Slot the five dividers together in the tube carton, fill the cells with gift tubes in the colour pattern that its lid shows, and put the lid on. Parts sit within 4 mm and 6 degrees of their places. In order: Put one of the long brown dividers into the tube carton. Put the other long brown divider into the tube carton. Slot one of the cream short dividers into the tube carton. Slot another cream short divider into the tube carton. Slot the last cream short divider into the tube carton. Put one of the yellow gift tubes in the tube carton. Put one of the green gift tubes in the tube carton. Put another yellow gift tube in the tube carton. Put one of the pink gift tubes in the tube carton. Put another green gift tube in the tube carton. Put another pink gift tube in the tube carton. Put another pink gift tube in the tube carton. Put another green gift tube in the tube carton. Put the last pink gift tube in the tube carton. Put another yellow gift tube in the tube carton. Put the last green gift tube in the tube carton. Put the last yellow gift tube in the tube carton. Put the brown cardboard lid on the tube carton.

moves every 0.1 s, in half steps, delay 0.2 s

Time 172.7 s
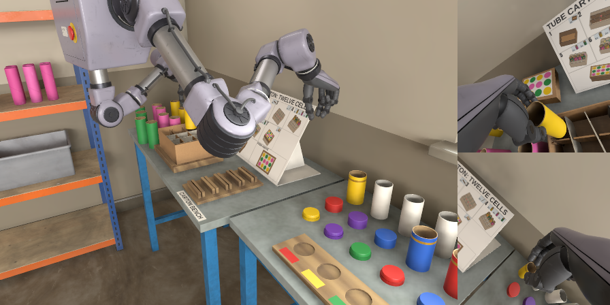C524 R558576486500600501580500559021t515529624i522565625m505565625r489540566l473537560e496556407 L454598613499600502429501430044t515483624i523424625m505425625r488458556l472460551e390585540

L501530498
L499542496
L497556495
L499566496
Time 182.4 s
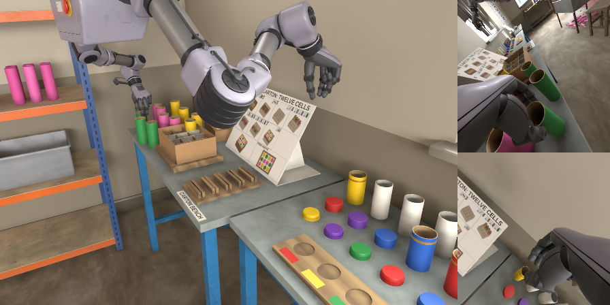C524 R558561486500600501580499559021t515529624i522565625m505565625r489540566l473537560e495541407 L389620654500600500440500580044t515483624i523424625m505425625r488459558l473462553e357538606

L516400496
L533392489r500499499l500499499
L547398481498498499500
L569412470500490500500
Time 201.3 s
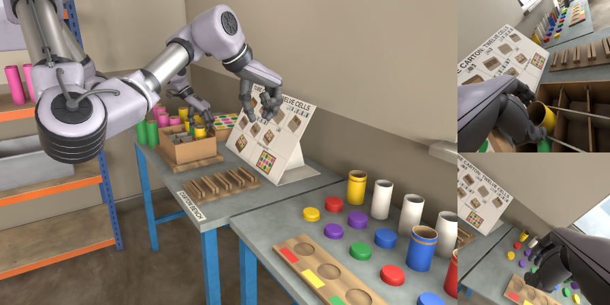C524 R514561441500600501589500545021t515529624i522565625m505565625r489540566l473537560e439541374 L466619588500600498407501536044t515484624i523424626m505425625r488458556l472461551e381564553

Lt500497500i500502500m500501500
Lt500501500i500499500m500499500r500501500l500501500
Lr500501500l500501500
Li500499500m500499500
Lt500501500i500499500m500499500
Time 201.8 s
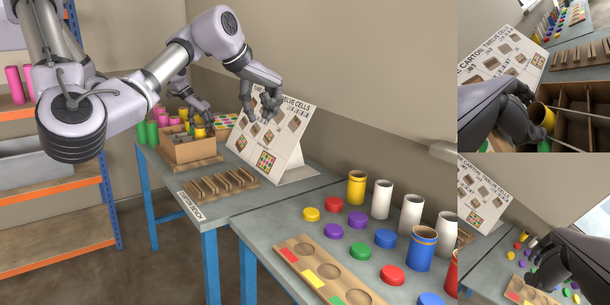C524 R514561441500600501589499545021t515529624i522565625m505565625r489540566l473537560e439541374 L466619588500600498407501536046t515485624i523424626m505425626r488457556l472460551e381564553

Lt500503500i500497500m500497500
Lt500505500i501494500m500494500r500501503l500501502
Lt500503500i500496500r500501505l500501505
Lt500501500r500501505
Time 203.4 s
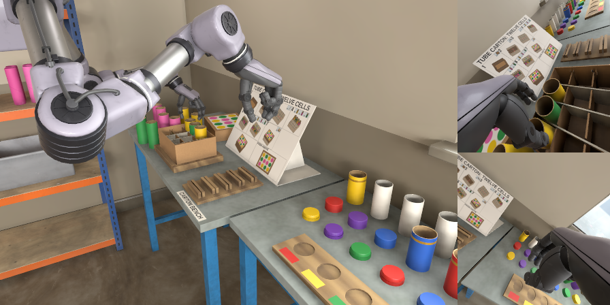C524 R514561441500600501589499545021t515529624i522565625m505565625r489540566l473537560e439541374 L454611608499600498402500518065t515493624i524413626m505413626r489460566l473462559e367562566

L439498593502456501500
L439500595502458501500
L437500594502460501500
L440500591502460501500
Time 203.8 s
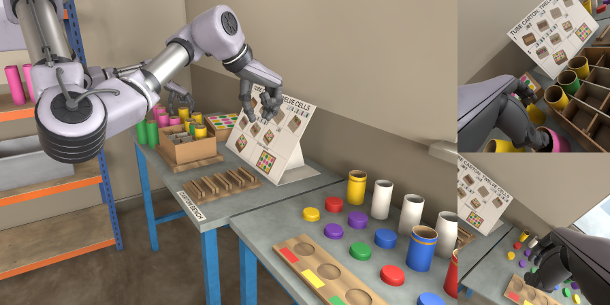C524 R514561441500600501589499545021t515529624i522565625m505565625r489540566l473537560e439541374 L441611626500600498401500484065t515493624i524413626m505413626r489460566l473462559e355559574

L440500591502458501500
L439502593502452501500
L439502593502448501500
L444502586502446501500
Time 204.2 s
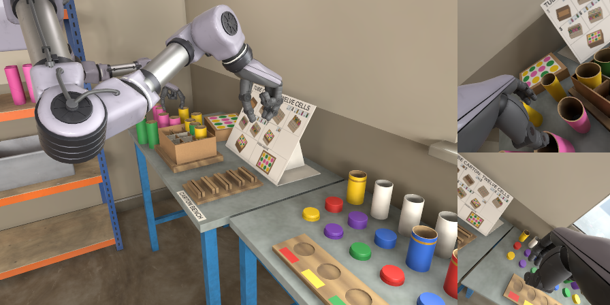C524 R514561441500600501589499545021t515529624i522565625m505565625r489540566l473537560e439541374 L429611645500600499410500457065t515493624i524413626m505413626r489460566l473462559e348553581

L447502580502446501500
L447504582502452501500
L445504588501464502500
L445504588501480502500
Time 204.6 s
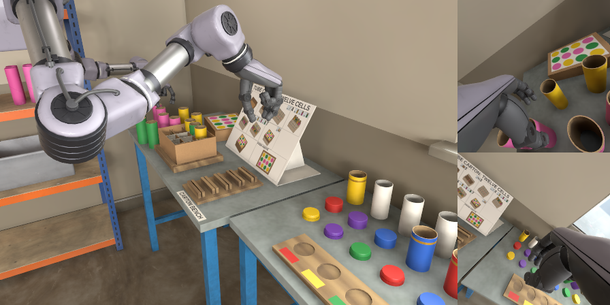C524 R514561441500600501589499545021t515529624i522565625m505565625r489540566l473537560e439541374 L417611663501600499432500427065t515493624i524413626m505413626r489460566l473462559e347550585

L450506579
L462510558
L477510535
L489508516502500501500
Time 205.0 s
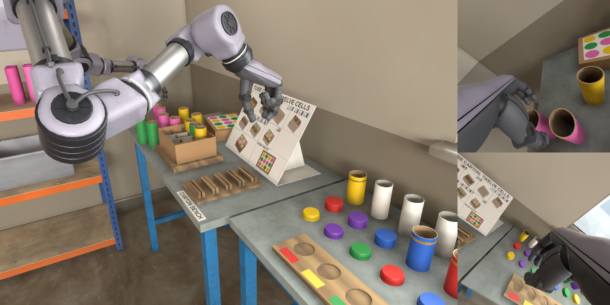C524 R514561441500600501589499545021t515529624i522565625m505565625r489540566l473537560e439541374 L406612681500600499445499416065t515493624i524413626m505413626r489460566l473462559e354545592

L496502505
hold
hold
L502514501
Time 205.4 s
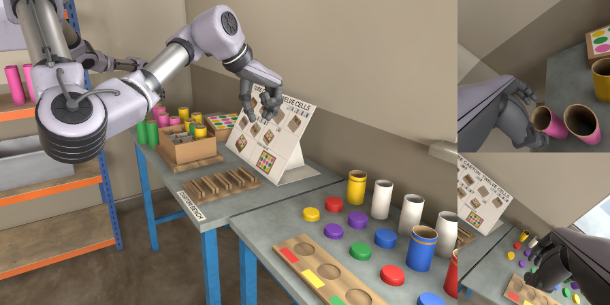C524 R514561441500600501589499545021t515529624i522565625m505565625r489540566l473537560e439541374 L402613685500600500445500416065t515493624i524413626m505413626r489460566l473462559e357543594

L501526498t500497500m500502500
L501532498t500494500i500503500m500505500
L500526500t500491500i499506500m500509500
L500518500t500489500i499509500m500510500
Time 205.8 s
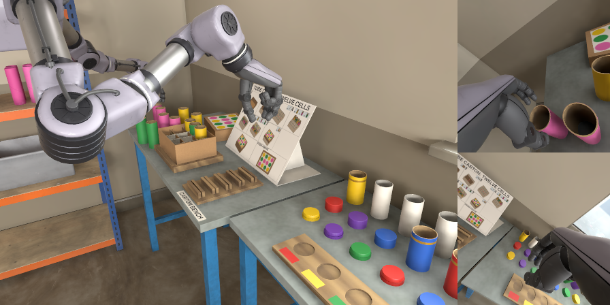C524 R514561441500600501589499545021t515529624i522565625m505565625r489540566l473537560e439541374 L403616685500600500445500416065t515493624i524413626m505413626r489460566l473462559e360543594

L500510500t500489500i499510500m500511500
Lt500492500i499510500m500506500
L500502500t500503500i500502500m500500499
Lt501496499i500501499m500502499
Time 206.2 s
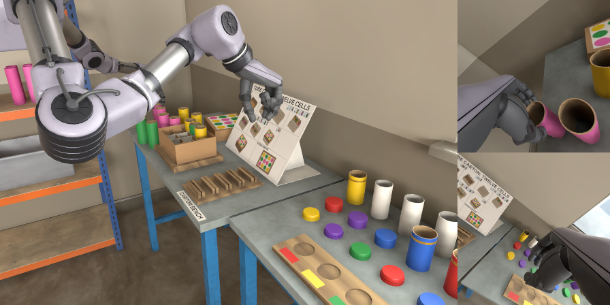C524 R514561441500600501589499545021t515529624i522565625m505565625r489540566l473537560e439541374 L402620685500600500445500416046t515483624i523422626m505423626r489460566l473462559e364542594

Lt501491499i500503499m500504499r500499498l500500498
Lt501487498i500505499m500506499r500500497
Lr500500497l500500497
Lt501487498i500506499m500507498r500500497
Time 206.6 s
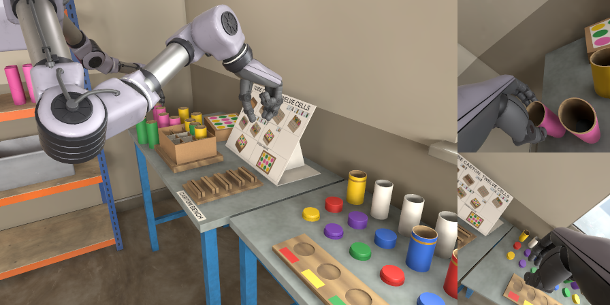C524 R514561441500600501589499545021t515529624i522565625m505565625r489540566l473537560e439541374 L402620685500600500445500416045t515484624i523423626m505424625r489460565l473462559e364542594

Lt501488498r500500497l500500498
Ll500500498
Lr500499497l500500498
L500490500
L500474500m500506499r500499497l500499498
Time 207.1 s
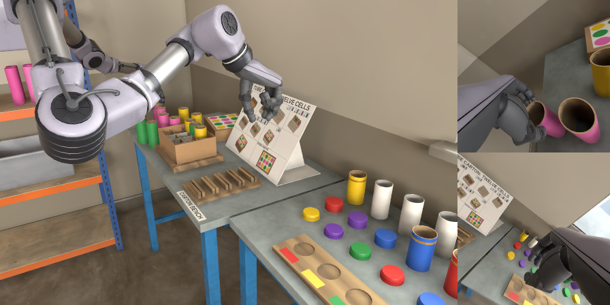C524 R514561441500600501589500545021t515529624i522565625m505565625r489540566l473537560e439541374 L402620685500600500445500416044t515483624i523424625m505425625r489460560l473462555e364542594

L499450502
L500426500
L503404497t500488498r500499499l500499498
L505392491
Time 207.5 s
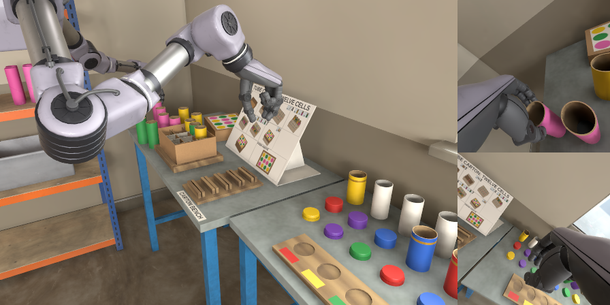C524 R514561441500600501589500545021t515529624i522565625m505565625r489540566l473537560e439541374 L402615685500600500445500416044t515483624i523424625m505424625r488459557l473461553e359543594

L510392486
L513406479498502499500
L520434468498508499500
L528462456498520499500
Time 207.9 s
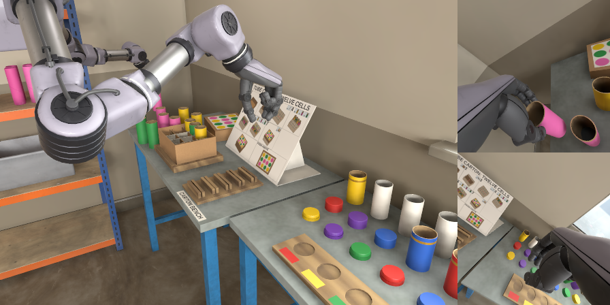C524 R514561441500600501589500545021t515529624i522565625m505565625r489540566l473537560e439541374 L403594684500600501445501416044t514483624i523424625m505424625r488458556l472460551e344539596

L536484440498530499500
L548494422500534500500
L556498408500534500500
L563502400498534499500
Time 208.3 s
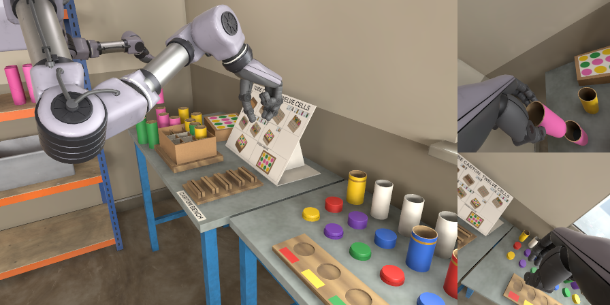C524 R514561441500600501589500545021t515529624i522565625m505565625r489540566l473537560e439541374 L409585675500600500436500423044t514483624i523424625m505424625r488458556l472460551e336535597

L562502402498534499500
L563500400498536499500
L562500402498536499500
L563500400498536499500
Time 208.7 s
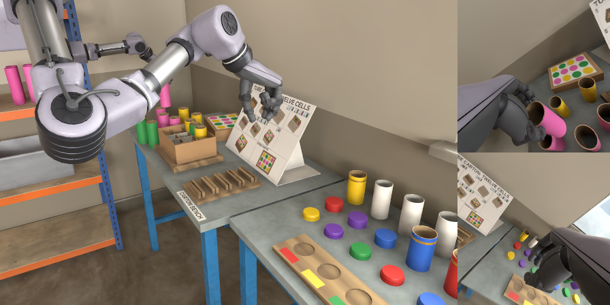C524 R514561441500600501589500545021t515529624i522565625m505565625r489540566l473537560e439541374 L421585656500600501419500441044t514483624i523424625m505424625r488458556l472460551e335539593

L562500402498536499500
L562500402498536499500
L562500402498534499500t502488498r500499500l500499500
L562500402500534500500
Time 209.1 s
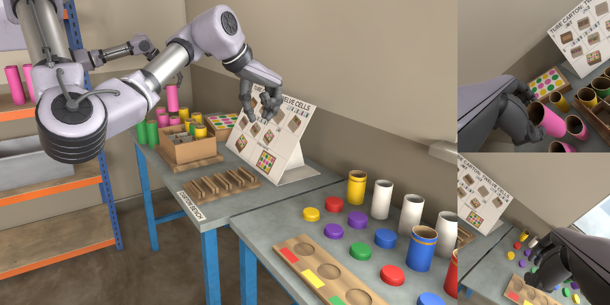C524 R514561441500600501589500545021t515529624i522565625m505565625r489540566l473537560e439541374 L433585635500600500407500463044t514483624i523424625m505424625r488458556l472460551e342549586

L562500402500534500500
L562500402500536500500
L563500400498536501500
L560500401498536501500
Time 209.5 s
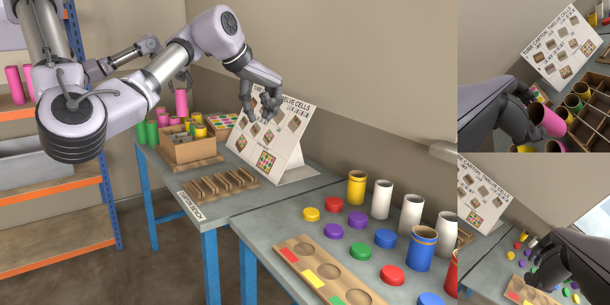C524 R514561441500600501589500545021t515529624i522565625m505565625r489540566l473537560e439541374 L446585615500600501401500486044t515483624i523424625m505424625r488457556l472460551e355559574

L559500405500538500500
L556500408500546500500
L555500414500544500500
L551500419498532499500
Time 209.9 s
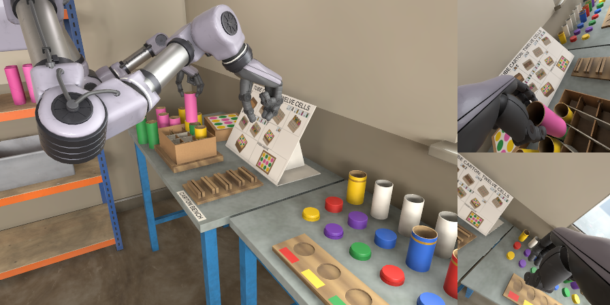C524 R514561441500600501589500545021t515529624i522565625m505565625r489540566l473537560e439541374 L459585595500600500401500513044t515483624i523424625m505424625r488457556l472460551e372564559

L544502428498518501500
L533502443
L523502465500502500500
hold
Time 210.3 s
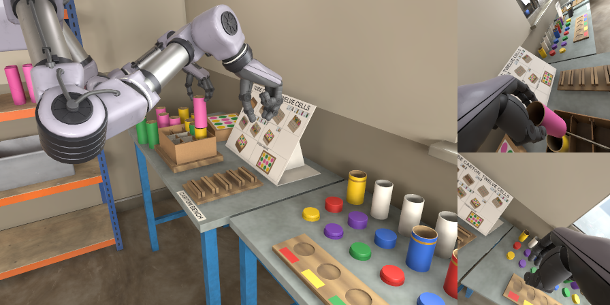C524 R514561441500600501589500545021t515529624i522565625m505565625r489540566l473537560e439541374 L469585578500600500407500536044t515483624i523424625m505424625r488457556l472460551e387564546

hold
hold
hold
L500500500501500498500
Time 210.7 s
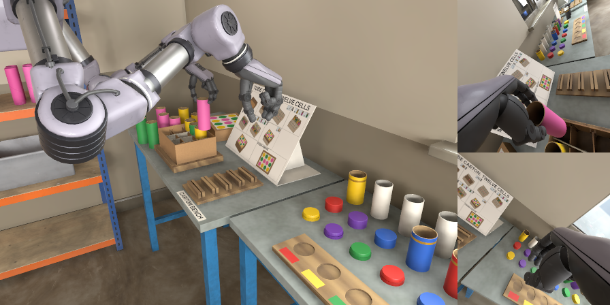C524 R514561441500600501589499545021t515529624i522565625m505565625r489540566l473537560e439541374 L472585574500600500407500536044t515483624i523424625m505424625r488457556l472460551e390563541

L499502502503500497500
L499510502
L499520502502500499500
L497532503
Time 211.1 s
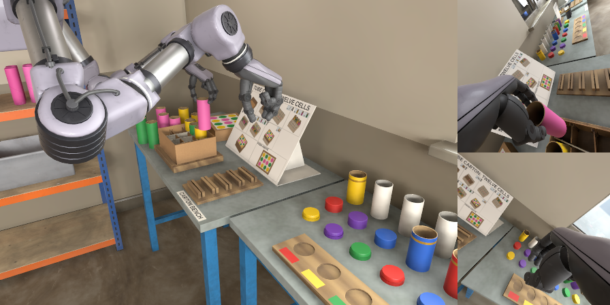C524 R514561441500600501589500545021t515529624i522565625m505565625r489540566l473537560e439541374 L472586574501600501407501536044t515483624i523424625m505424625r488457556l472460551e389564541

L496542507
L501544504
L506538500
L509530497
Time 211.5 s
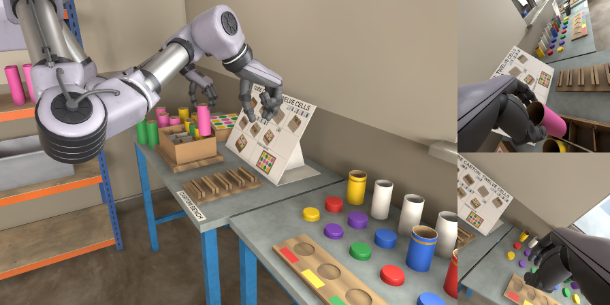C524 R514561441500600501589500545021t515529624i522565625m505565625r489540566l473537560e439541374 L471593575501600502407501537044t515483624i523424625m505424625r488457556l472460551e387565540

L507526498
L504522499
L502522501t500488498
L498530499
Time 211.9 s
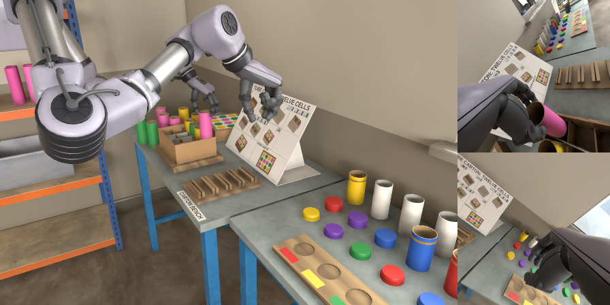C524 R514561441500600501589500545021t515529624i522565625m505565625r489540566l473537560e439541374 L473599575501600502407501537044t515483624i523424625m505424625r488457556l472460551e387565540

L496542501
L496556501
L496566501
L498566501
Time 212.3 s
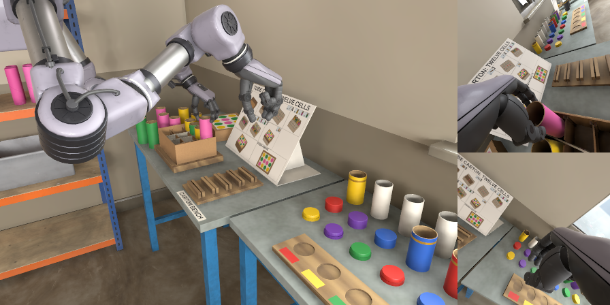C524 R514561441500600501589500545021t515529624i522565625m505565625r489540566l473537560e439541374 L473606575501600502407501537044t514483624i523424625m505424625r488457556l472460551e386565540

L498554501
L499530502
hold
hold
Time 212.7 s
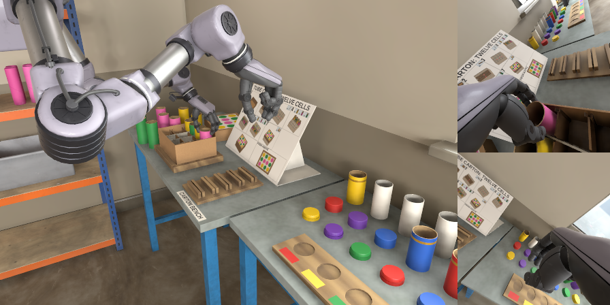C524 R514561441500600501589499545021t515529624i522565625m505565625r489540566l473537560e439541374 L472618575501600502407501537044t514483624i523424625m505424625r488457556l472460551e384566540

hold
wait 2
L502498499
hold
hold
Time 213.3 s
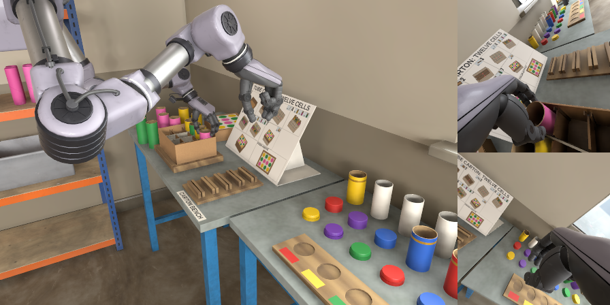C524 R514561441500600501589499545021t515529624i522565625m505565625r489540566l473537560e439541374 L472619575501600502407501536044t514483624i523424625m505424625r488457556l472460551e384566540

hold
Lt501491499i500504500m500505499
Lt500497500i500501500m500502500
L500502500t500501500i500499500m500499500
hold
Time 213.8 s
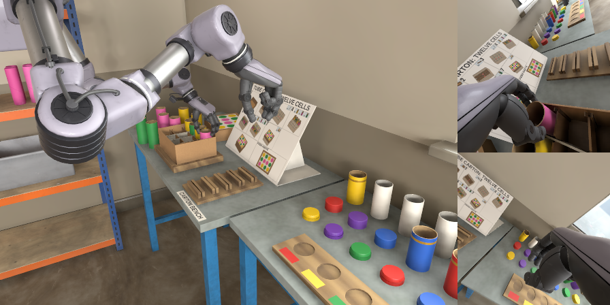C524 R514561441500600501589500545021t515529624i522565625m505565625r489540566l473537560e439541374 L472619575501600502407501536044t514483624i523423626m505424626r488457556l472460551e385565540

Lt500501500i500499500m500499500
Li500499500m500499500
Lt500503500i500497500m500497500
Lt500504500i500496500m500496500
Lt500503500
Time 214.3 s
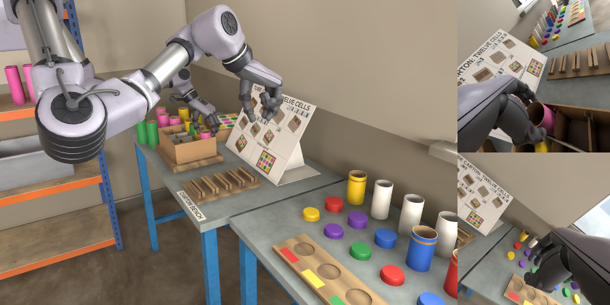C524 R514561441500600501589499545021t515529624i522565625m505565625r489540566l473537560e439541374 L472619575501600502407501536048t514485624i523422625m505422626r488457556l472460551e385565540

Lm500498500r500502504l500502504
L500496500t501500500r500503506l500501504
L500480500r500503507l500501504
L497464503r500501506l500501504
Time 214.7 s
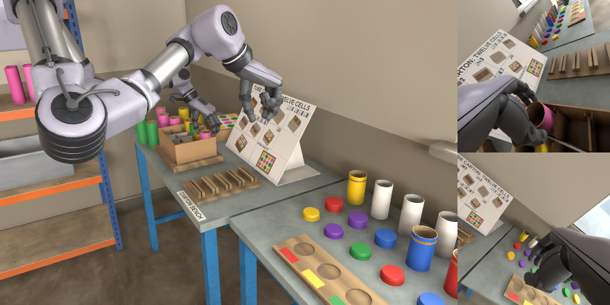C524 R514561441500600501589499545021t515529624i522565625m505565625r489540566l473537560e439541374 L472619575501600502407501536055t514488624i524418625m505418626r488458558l472461553e385566540

L482460520l500501504
L463468541t500501500i500499500m500498500l500501503
L443480565500498500500t500505500i500495500m500495500r500500501
L433486578500492500500
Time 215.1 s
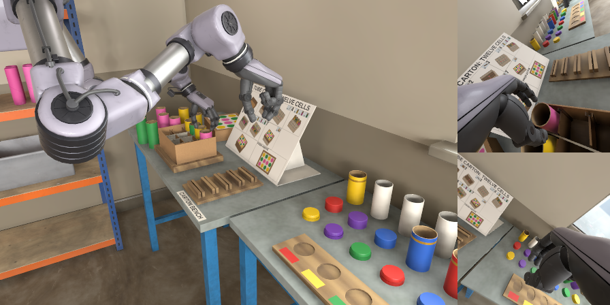C524 R515561441500600501589499545021t515529624i522565625m505565625r489540566l473537560e439541374 L470612577502600502407501536055t515488624i524418625m505418626r489460565l473462558e383566541

L431490578498472499500t500504500l500500501
L434494574498452499500
L432496576498442499500
L428496581500442500500
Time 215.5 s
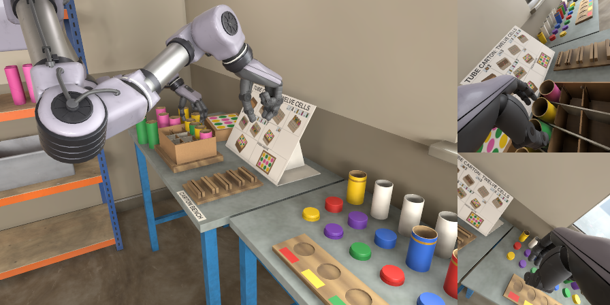C524 R515561441500600501589499545021t515529624i522565625m505565625r489540566l473537560e439541374 L457609593502600502403501524064t515493624i524413626m505413626r489460566l473462559e370567552

L424496588500442500500
L422498588500446500500
L422500590500448500500
L421500591500452500500
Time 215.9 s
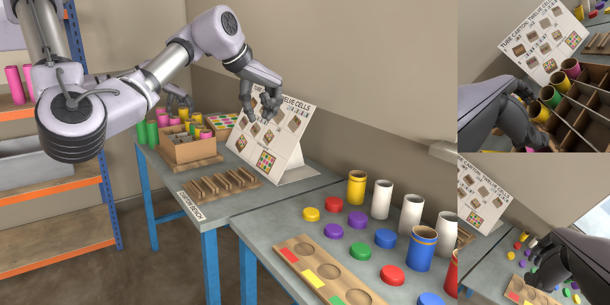C524 R514561441500600501589499545021t515529624i522565625m505565625r489540566l473537560e439541374 L442609609501600501401501483065t515493624i524413625m505413626r489460566l473462560e353565560

L422500590500454500500
L419500591500452500500
L422502588500450500500
L424502588500448500500
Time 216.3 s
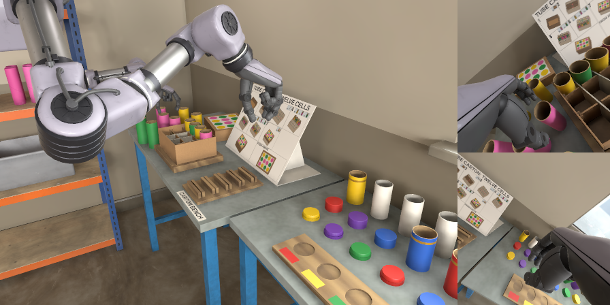C524 R514561441500600501589499545021t515529624i522565625m505565625r489540566l473537560e439541374 L426608628501600501413501451065t515493624i524413625m505413626r489460566l473462560e338559570

L425502586500444500500
L426502582500440500500
L432504576500438500500
L437504573499438502500
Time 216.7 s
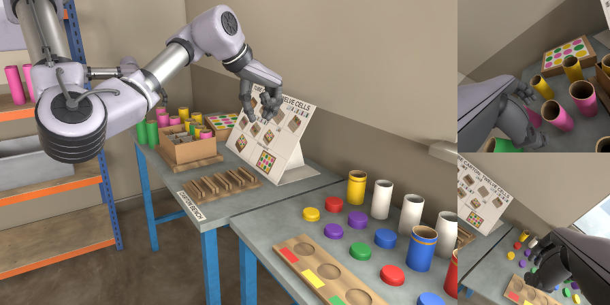C524 R514561441500600501589499545021t515529624i522565625m505565625r489540566l473537560e439541374 L410609646500600500437501422065t515493624i524413625m505413626r489460566l473462560e329551577

L433506578499448502500
L428506583500462500500
L423510586502478501500
L429514579
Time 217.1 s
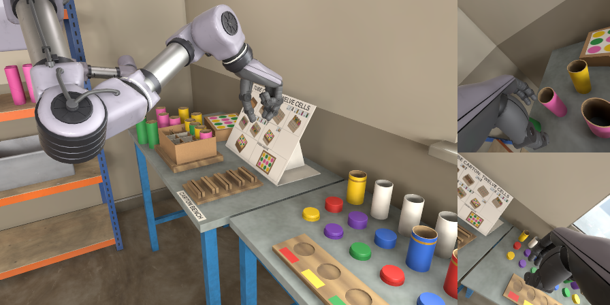C524 R515561441500600501589499545021t515529624i522565625m505565625r489540566l473537560e439541374 L397609661500600500471500404065t515493624i524413625m505413626r489460566l473462560e329548582

L447518559
L465518540
L484512518
hold
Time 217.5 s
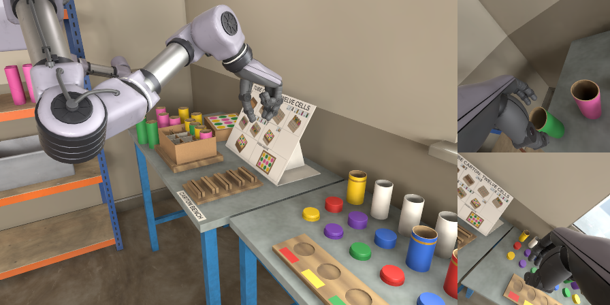C524 R514561441500600501589499545021t515529624i522565625m505565625r489540566l473537560e439541374 L383612676500600500477500403065t515493624i524413625m505413626r489460566l473462560e330543588

L500502500
hold
L500504500
L500514500
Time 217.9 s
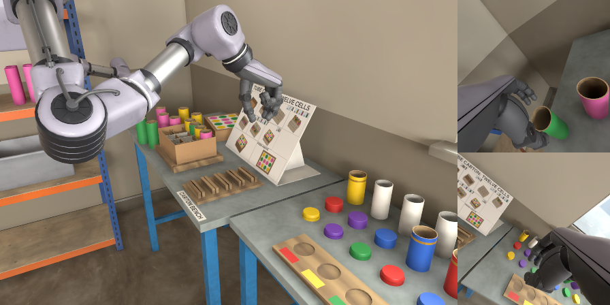C524 R514561441500600501589500545021t515529624i522565625m505565625r489540566l473537560e439541374 L382613677500600500477500403065t515493624i524413625m505413626r489460566l473462560e331543588

L501526498t500497500i500501500m500502500
L501530498t500494500i500505500m500505500
L500526500t500491500i499508500m500509500
L500518500t500489500i499510500m500510500
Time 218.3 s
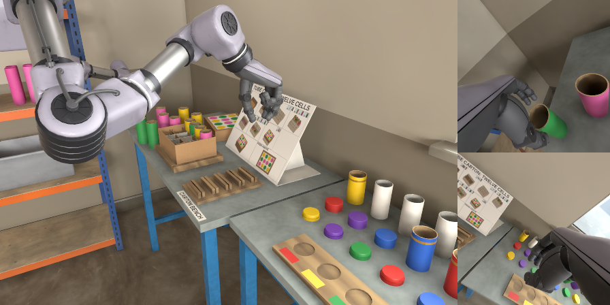C524 R514561441500600501589500545021t515529624i522565625m505565625r489540566l473537560e439541374 L382617677500600500477500403063t515492624i524414625m505414626r489460566l473462560e333545587

L500512500t500489500i499511500m500511500
Lt500492500i500505500m500506500
Lt501499500i500501500m500501499
Lt501493499i500501499m500502498r500500498l500500498
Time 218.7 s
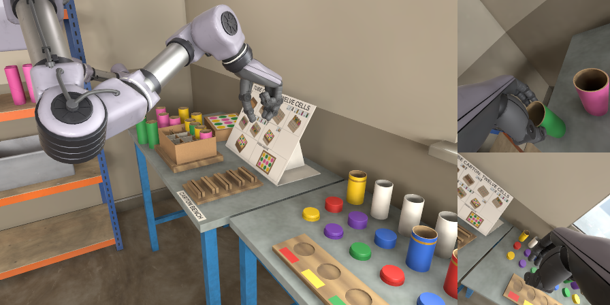C524 R514561441500600501589499545021t515529624i522565625m505565625r489540566l473537560e439541374 L382620677500600501477501403045t515484625i523424626m505425626r489460566l473462560e336547586

Lt501488498i500504499m500504498r500500497
Ll500500497
Lt501488498i500506499m500507499r500500497
L500500500r500500497l500500498
Ll500500498
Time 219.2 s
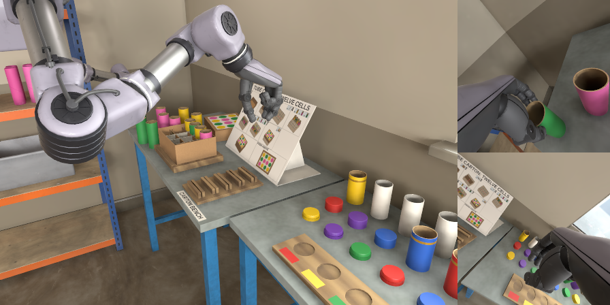C524 R514561441500600501589500545021t515529624i522565625m505565625r489540566l473537560e439541374 L382620677500600500477500403044t515483624i523423625m505424625r489460563l473462557e336547586

Lr500500497l500500498
L500496500
L500478500r500499497l500499498
L501452498
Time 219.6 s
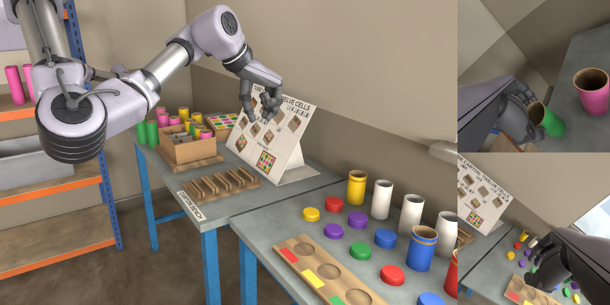C524 R514561441500600501589500545021t515529624i522565625m505565625r489540566l473537560e439541374 L382620677500600500477500403044t515483624i523424625m505425625r489460559l473462555e336547586

L506422493
L513406483r500499499l500499498
L527406466
L538412449
